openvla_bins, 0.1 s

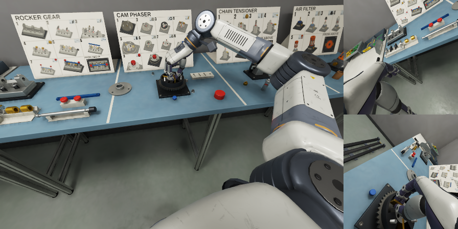R 9 -167 581, -9 60 79, -95 18 -24, 1, tips 15 38 124, 24 54 125, 7 53 126, -10 43 56, -22 42 51. L -522 139 168, 0 70 72, 51 62 -60, 96, tips 15 12 123, 21 -106 124, 4 -106 125, -13 -107 122, -28 -104 102. Base. Head -31 46. Camera 381, 0 -70 -72

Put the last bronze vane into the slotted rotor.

128 129 129 123 129 127 1 128 128 128 128 128 128 128 128 128 128 128 128 128 128 128 128 128 128 128 128 128 255 128 128 128 128 128 128 128 128 128 128 128 128 128 128 128 128 128 128 128 128
